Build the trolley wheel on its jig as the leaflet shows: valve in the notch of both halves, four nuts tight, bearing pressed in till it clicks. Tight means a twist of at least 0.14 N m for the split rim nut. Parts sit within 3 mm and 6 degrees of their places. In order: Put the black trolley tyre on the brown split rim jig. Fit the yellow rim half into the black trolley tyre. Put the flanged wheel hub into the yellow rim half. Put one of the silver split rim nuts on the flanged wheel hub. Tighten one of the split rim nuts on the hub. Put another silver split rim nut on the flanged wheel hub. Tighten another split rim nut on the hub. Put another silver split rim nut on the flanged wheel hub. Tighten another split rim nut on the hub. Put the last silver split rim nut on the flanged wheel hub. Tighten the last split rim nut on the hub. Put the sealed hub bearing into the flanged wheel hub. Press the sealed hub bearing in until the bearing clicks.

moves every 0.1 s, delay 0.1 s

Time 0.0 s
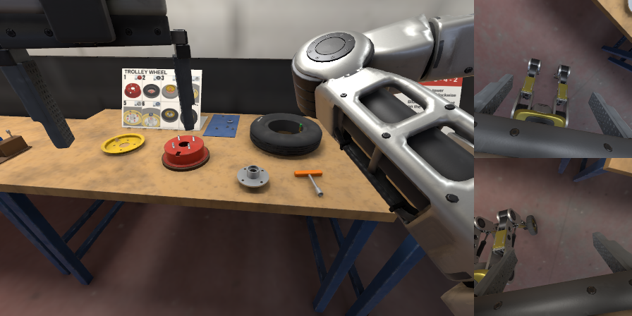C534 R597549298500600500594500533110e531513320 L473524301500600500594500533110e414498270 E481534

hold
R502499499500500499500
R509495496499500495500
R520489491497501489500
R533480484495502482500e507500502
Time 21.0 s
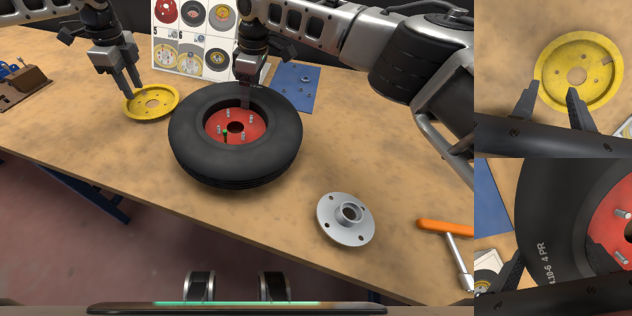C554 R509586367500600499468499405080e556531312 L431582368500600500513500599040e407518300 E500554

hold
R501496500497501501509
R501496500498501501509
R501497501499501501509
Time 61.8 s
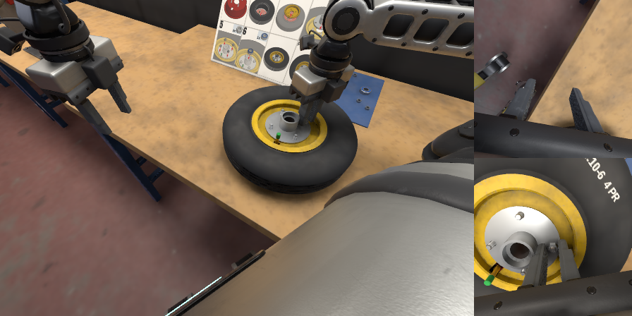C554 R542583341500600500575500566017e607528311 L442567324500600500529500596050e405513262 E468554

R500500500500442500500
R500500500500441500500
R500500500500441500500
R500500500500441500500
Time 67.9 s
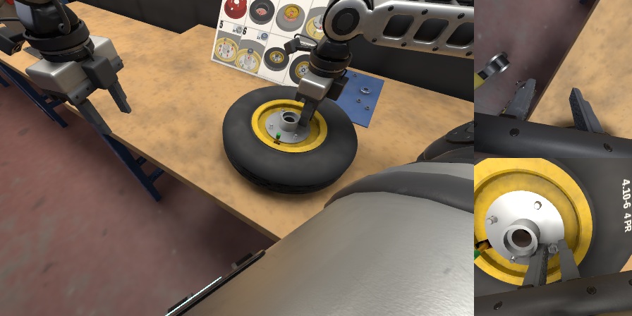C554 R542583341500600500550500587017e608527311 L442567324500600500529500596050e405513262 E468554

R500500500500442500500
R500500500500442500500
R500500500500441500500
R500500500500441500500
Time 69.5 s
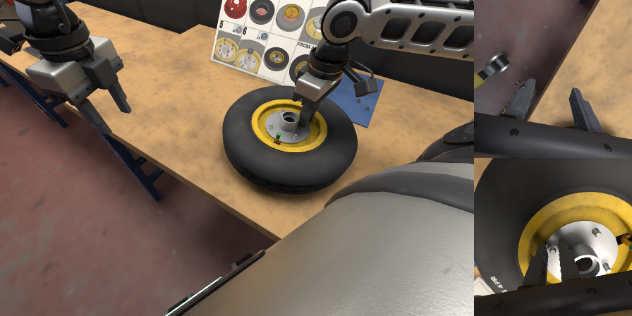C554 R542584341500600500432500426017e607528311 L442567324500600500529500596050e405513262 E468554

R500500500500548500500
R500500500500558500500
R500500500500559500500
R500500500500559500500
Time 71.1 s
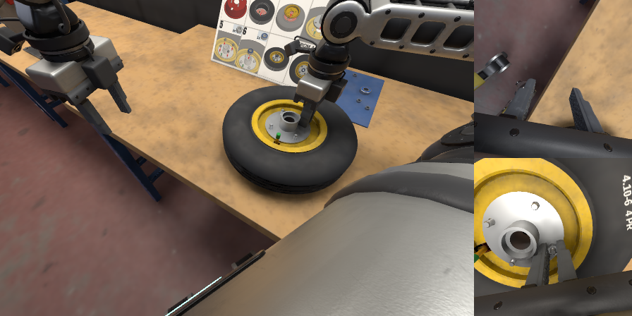C554 R542584341500600500578500563012e607528311 L442567324500600500529500596050e405513262 E468554

R500500500500559500500
R500500500500559500500
R500499500500559500500
R500499500501559500500
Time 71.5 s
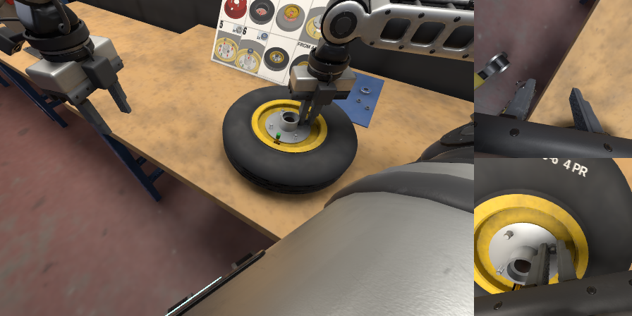C554 R542584341500600500598500481012e607528311 L442567324500600500529500596050e405513262 E468554

R500499500501559500500
R500499500500559500500
R500499500500555500500
R500499500500534500500
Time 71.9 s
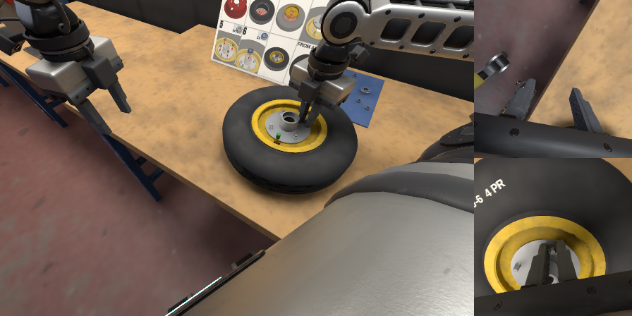C554 R542584341500600500549500413012e607528311 L442567324500600500529500596050e405513262 E468554

R500499500500513500500
hold
hold
hold
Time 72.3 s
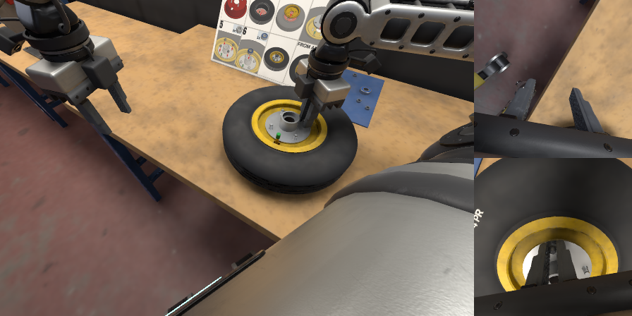C554 R542584341500600500530500405012e607528311 L442567324500600500529500596050e405513262 E468554

hold
hold
R501498500
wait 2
R500497500500476500514
R500496500500451500505
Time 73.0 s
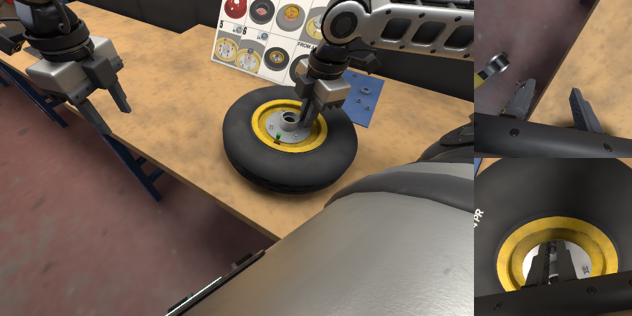C554 R542584341500600500533500406018e607528311 L442567324500600500529500596050e405513262 E468554

R500497500500441500500
R500499500500441500500
R500499499500441500500
R500500499500441500500
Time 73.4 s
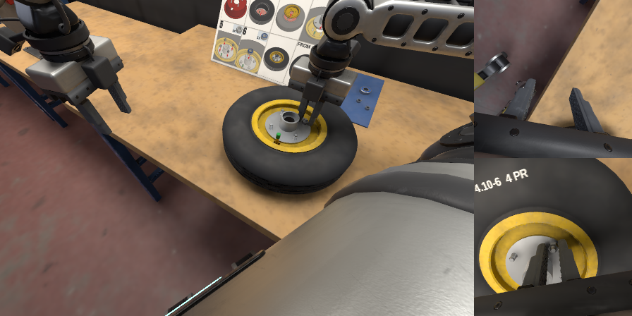C554 R542583341500600500593500464017e608527311 L442567324500600500529500596050e405513262 E468554

R500500500500441500500
R501500500500441499500
R501500500500442499500
R500500500500441500500
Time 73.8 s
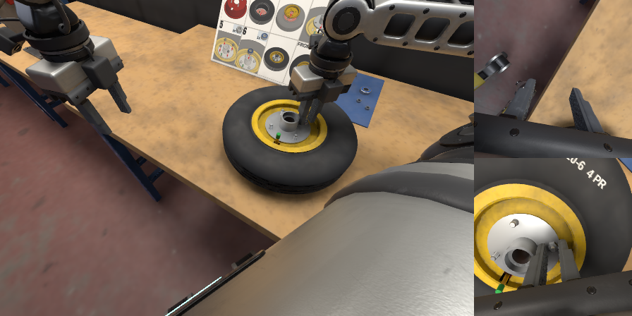C554 R542583341500600500592500538017e608527311 L442567324500600500529500596050e405513262 E468554

R500500500499441500500
R500500500500441500500
R500500500500441500500
R500500500500441500500
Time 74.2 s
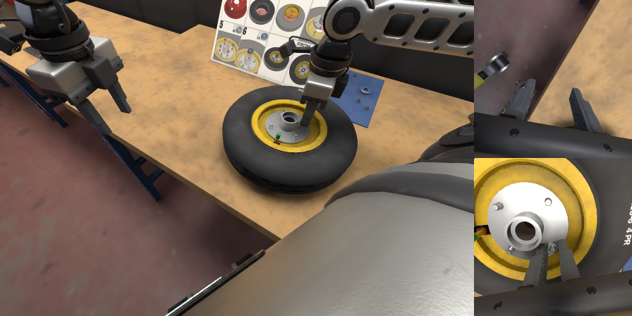C554 R542583341500600500520500598017e608527311 L442567324500600500529500596050e405513262 E468554

R500500500500441500500
R500500500500441500500
R500500500500441500500
R500500500500442500500
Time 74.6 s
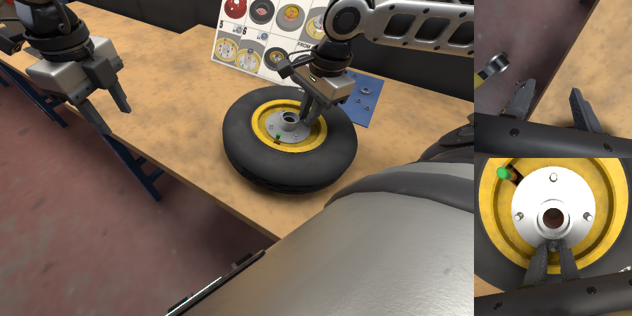C554 R542583341500600500446500584017e608527311 L442567324500600500529500596050e405513262 E468554

R500500500501442500500
R500500500501441500500
R500501500500441500500
R500502500500441500500
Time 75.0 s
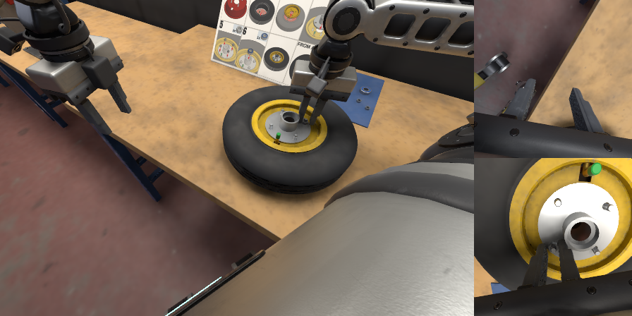C554 R542583341500600500400500503017e608527311 L442567324500600500529500596050e405513262 E468554

R500502500500441500500
R500502500500445500500
R500501500500465500500
R500501500500487500500
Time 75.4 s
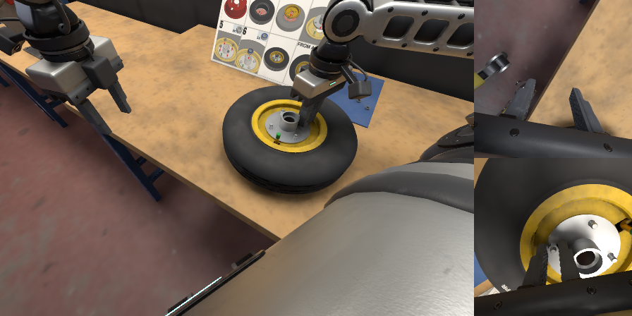C554 R542584341500600500429500429017e608527311 L442567324500600500529500596050e405513262 E468554

R500500500
hold
R500500500500504500483
R500500500500524500500
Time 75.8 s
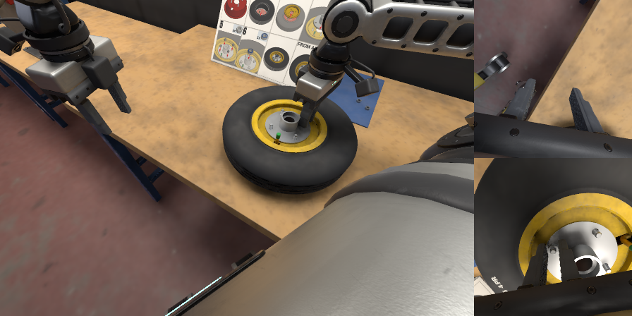C554 R542584341500600500432500427017e608527311 L442567324500600500529500596050e405513262 E468554

R500500500500545500500
R500500501500555500500
R500500501500557500500
R500500501500557500500
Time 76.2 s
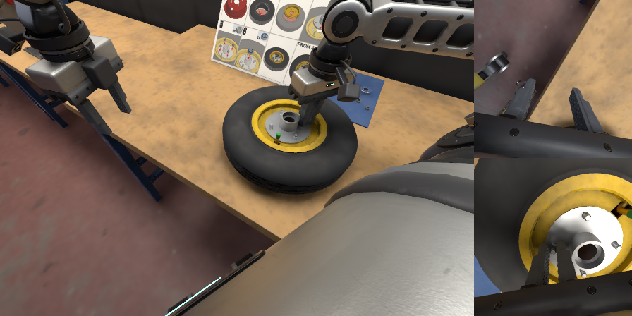C554 R542584341500600500402500482012e608527311 L442567324500600500529500596050e405513262 E468554

R500500501500557500500
R501500501500557500500
R501500501500557500500
R501500501500557500500
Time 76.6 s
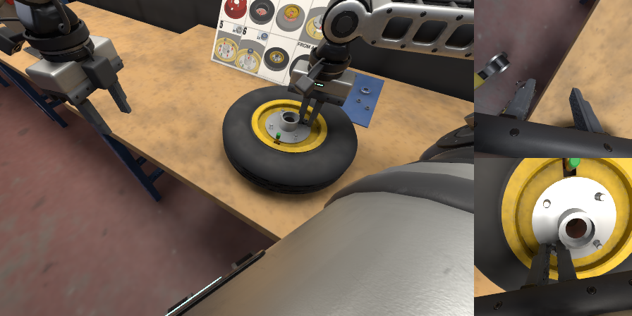C554 R542584341500600500415500553012e608527311 L442567324500600500529500596050e405513262 E468554

R501499501500557499500
R501499500500557499500
R501499500500557500500
R501499500500557500500
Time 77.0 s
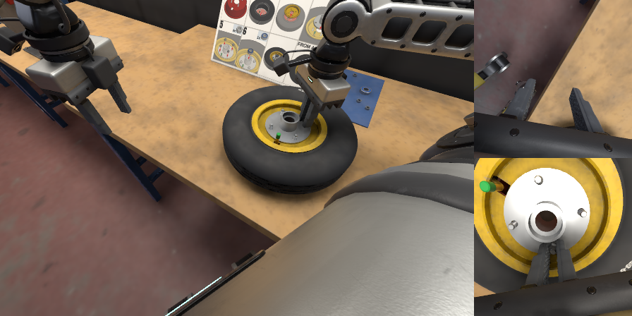C554 R542584341500600500494500600012e608527311 L442567324500600500529500596050e405513262 E468554

R501499500500557500500
R501499500500557499500
R501499500500557499500
R501499500500557500500
